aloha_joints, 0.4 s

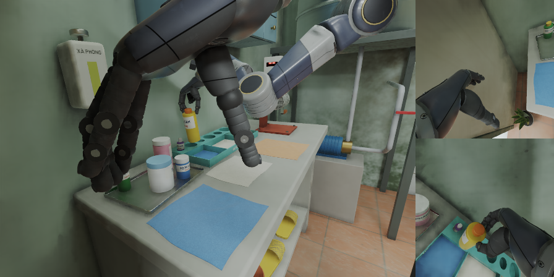R joints 6 57 56 83 -29 -84 -32, 513 -522 186, -1 1 -100, 84 -55 -2, 36, tips 15 21 124, 24 77 126, 6 67 124, -10 43 56, -22 42 51. L joints 41 68 -69 110 42 -95 53, 502 142 244, 0 0 -100, -100 0 0, 96, tips 15 12 123, 21 -106 124, 4 -106 125, -13 -107 122, -28 -104 102. Torso joints 565. Base. Camera 488 307 312, -4 -96 -29, -100 6 -5
[0.708, 1.182, -1.208, 1.926, 0.737, -1.667, 0.923, 1.00, 0.015, 0.012, 0.123, 0.021, -0.106, 0.124, 0.004, -0.106, 0.125, -0.013, -0.107, 0.122, -0.028, -0.104, 0.102, 0.098, 0.997, 0.969, 1.447, -0.499, -1.460, -0.566, 0.37, 0.015, 0.021, 0.124, 0.024, 0.077, 0.126, 0.006, 0.067, 0.124, -0.010, 0.043, 0.056, -0.022, 0.042, 0.051, 0.565, 0.000, 0.000, 0.000]

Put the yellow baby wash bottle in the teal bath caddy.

[0.709, 1.182, -1.208, 1.927, 0.737, -1.667, 0.923, 1.00, 0.015, 0.012, 0.123, 0.021, -0.106, 0.124, 0.004, -0.106, 0.125, -0.013, -0.107, 0.122, -0.028, -0.104, 0.102, 0.154, 0.976, 0.978, 1.344, -0.459, -1.352, -0.572, 0.22, 0.018, 0.040, 0.120, 0.022, 0.058, 0.122, 0.006, 0.066, 0.124, -0.010, 0.043, 0.055, -0.022, 0.042, 0.051, 0.566, 0.000, 0.000, 0.000]
